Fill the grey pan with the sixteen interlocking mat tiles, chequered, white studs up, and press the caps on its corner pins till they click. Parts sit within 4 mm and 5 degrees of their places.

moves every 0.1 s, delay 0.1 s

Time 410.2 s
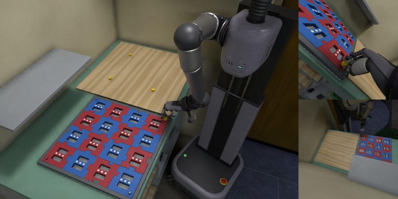C544 R520697425479598504410479538000t510536603i523554607m505538603r492536546e526590416

Rt503514495i496486496m500497498
R499502500498500498500t503516493i496484495m500496497
R498501501494500496500
R498502501491500494500
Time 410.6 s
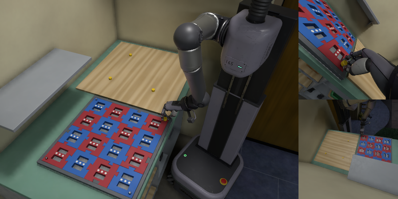C544 R520697425480598502410481539000t511536603i525555607m506538603r492536546e526590416

R497503501491500494500t501515493i494485496m498496498
R498504501494500495500
R498505501
R498505501t502512495i496486496m500497498
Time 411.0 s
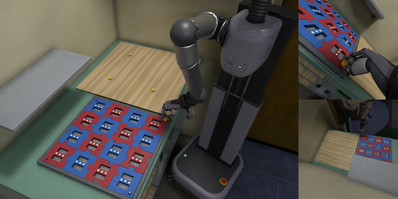C544 R520697425485599494409489540000t509537602i523554607m504539603r492536546e523588418

Rt502508497i496487496m501498499
R499503500499500500500
hold
R499502500t502512495m500497498
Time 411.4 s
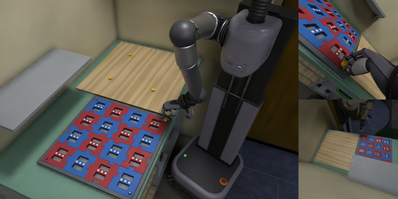C544 R520698425486599493409490540000t509536603i524554607m505538603r492536546e523589419

Rt502515494i495485496m500496498
Rt502516493i495485495m500495497
Ri495484495
R498503500
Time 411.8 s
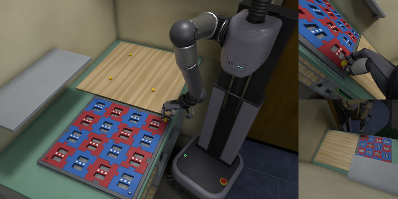C544 R520698425486599493409490540000t511536603i523555608m506538603r492536546e523589418

R498505499t500516493
R498506499
R499507499t499517492i495483494
R499506499t500519491i495482494m498495496
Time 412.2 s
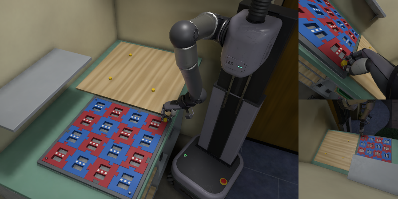C544 R520699425486599493409489540000t510536603i523555607m506538603r492536546e523590418

R499506499t500521490i495481494m498494496
Rt500523488i494480493m498493495
Rm498492495
hold
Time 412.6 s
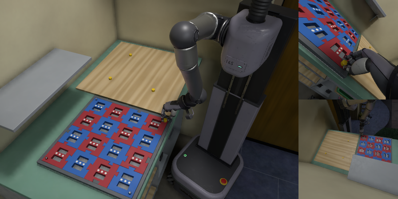C544 R520699425485599493409489540000t510537603i525554607m505538603r492536546e523590418

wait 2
R499506500
R499507500
R499508500
R499509500
hold
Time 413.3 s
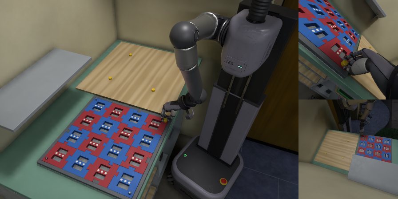C544 R520699425485599493409489540000t509537603i525554607m505538603r492536546e523590418

Rt507524487i492477491
hold
hold
R499506500
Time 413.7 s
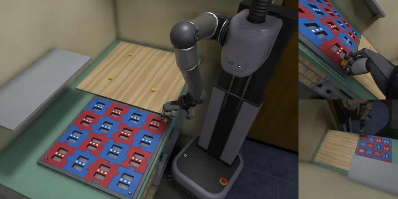C544 R520699425485599493409489540000t510537603i528551607m505539603r492536546e523590418

R499504500
R499502500
R499500500i489481493m499491495
R499499499
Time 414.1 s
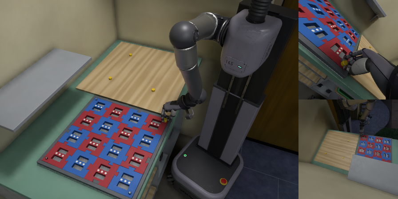C544 R520699425486599493409490540000t510537603i526552607m505538603r492536546e523590418

R499498499
Rt505517492i494479493m499495497
Rt504516493i496479493
hold
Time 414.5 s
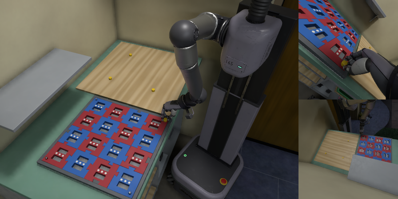C544 R520698425486599493409490540000t511536603i523556608m505537603r492536546e523589418

Rt502516493m499496497
Rt502518492m499495497
Rt502521490m498494496
Rt503523488i492479492m499493495
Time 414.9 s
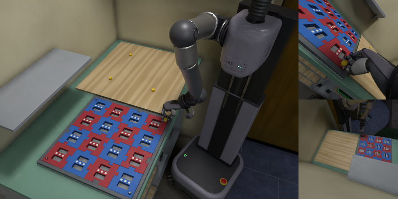C544 R520698425486599493409490540000t510536603i525554607m505538603r492536546e523589418

R499504500t502516493i493483494m499496497
Rt502518492i493482494m499495497
R499505500
R499505501t505520490i495480493m501494496
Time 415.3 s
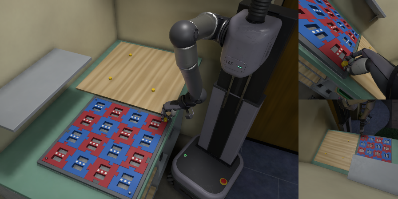C544 R520698425485599493409489540000t508536603i522554607m503538603r492536546e523589418

Rt505523488i495478492m501493495
Rt505524488m500492495
Rt503523487
Ri492480493
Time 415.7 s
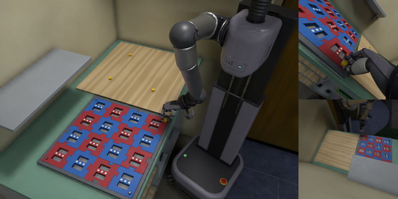C544 R520699425486599493409489540000t510537603i525553607m505538603r492536546e523590418

hold
Rt501518492i494484495m499494496
Rt500507498i499494499m500498499
Rt500499500i501500500m500501500
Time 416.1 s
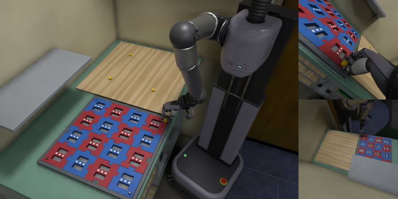C544 R520699425486599493409490540000t509537603i523555608m505538603r492536546e523590418

Rt500498500i501501499m501503500
Rt499496500i500502499m500504500
Rt499495500i500502499m500505500
Rt500486501i498506498m501513501r500499504
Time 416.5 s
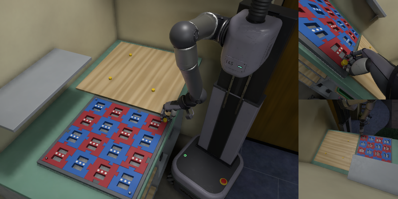C544 R520699425486599493409490540002t511535603i525559607m505540602r492536546e523590418

Rt501480502i497511498m501522503
Rt502479502i497506499m500523503r500499504
Rt502480501i497501500m500518501r500499505
Rt501483500m499506500
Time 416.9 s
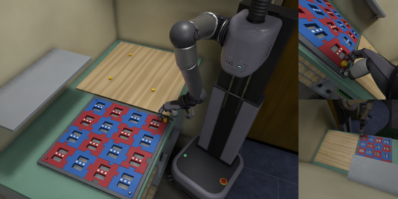C544 R520698425485599493409489540031t512521604i522567605m506563605r492535551e523590418

Rm500499500r500499503
Rt500501500i499499500r500500502
R498500499t500506501m500498500
R498499498t500507501
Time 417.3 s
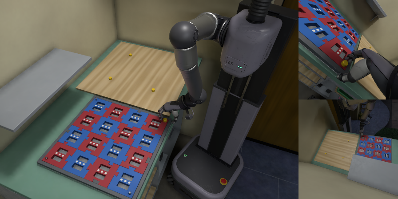C544 R520699425486599493409490540042t513510604i520565606m505565605r492534555e523590418

R497496498
R497495499
R497493500502500503500
R497492501504500506500
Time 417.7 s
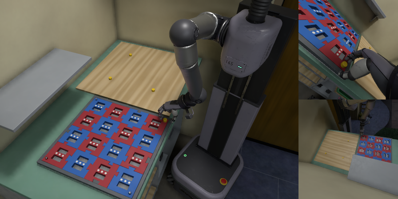C544 R520697424485599494409489540037t513515605i520565606m505565605r492534556e523588419

R497492501507500509500
R496494500508500510500
R496497499507500509500
R497500499505500507500e509506493
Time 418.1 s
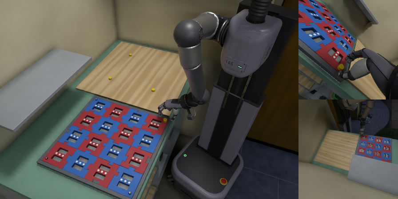C544 R519694425475597501411477539037t513515605i520565606m505565605r492534556e527588416

R498501499503500505500e505505495
hold
hold
hold
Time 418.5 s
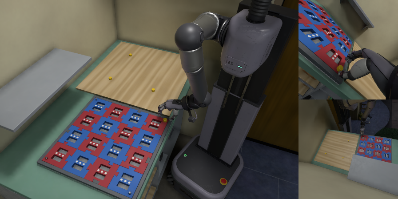C544 R518694425471596504412472538037t513515605i520565606m505565605r492534556e527590415

hold
Rt503502500i500503500
Rt524514498i501518498m500510502r500499505
Rt541532488i502534492m500533500r499505526
Rt539547473i502545481m499551490r496539544
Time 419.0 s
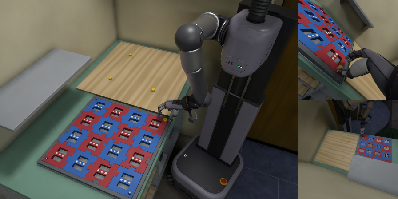C544 R518694425471596504412472538040t538528603i521583604m505578608r491533565e527590415

Rt516554463i501534481m498549480r494583523
Rt493544468i500518487m498530481r495575501
Rt487525482i500508493r498543485
Rt493508494i499501500m500503497
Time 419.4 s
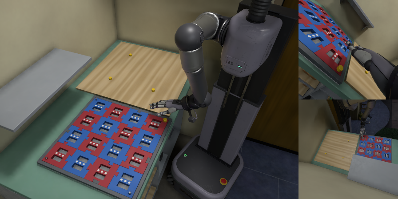C544 R518694425471596504412472538027t555581566i522616586m504626589r486611592e527590415

Rt497495505i495482514m500482513r500495503
Rt494482510i492454524m499442517r502464514
Rt486471510i494434517m501417489r504428497
Rt476464501i497446506m502434464r505431466
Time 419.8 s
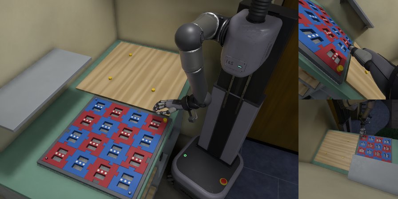C544 R518694425471596504412472538000t545574572i515587605m502585606r487591600e527590415

Rt478470496m503470463r505459459
Rt483479495m501493482r502489474
Rt493492497i500496499m500498494
Rt497497498m500500496r500500495
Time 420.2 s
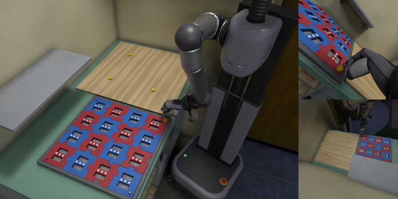C544 R518694425471596504412472538000t520539569i514544606m505536566r492533560e527590415

R499502499t498498499i501496499r500500496
R500503498t498498499
R501504498r500500499
R500506499
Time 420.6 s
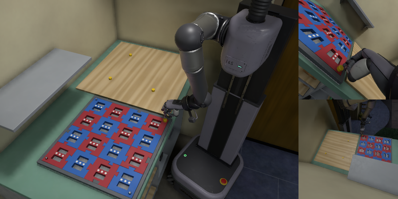C544 R519694424471596504412472538000t518537568i515541605m505537563r492533556e527591415

R500507499
R499507500e500504499
R498507500e496505501
R498507500e493506502
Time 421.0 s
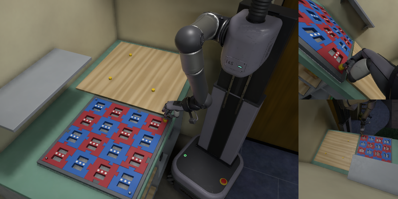C544 R519696424471596504412471538000t518537568i515541605m505537563r492533556e526593415

R497507500e495506501
R498507500
hold
R499507499
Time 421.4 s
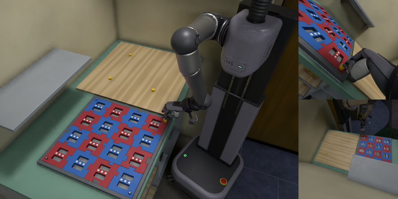C544 R519696424470595504412471538000t518537568i515540605m505537563r492533556e524594416

hold
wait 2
R497507501i499499500
R497508501
R497509502
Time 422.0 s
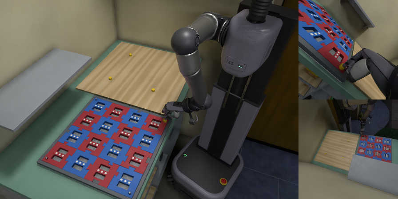C544 R519696424470595504412471538000t518537568i514540605m505537563r492533556e524595416

R497510501
R498510501
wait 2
R498507501
R498503501
R498499501500500496500
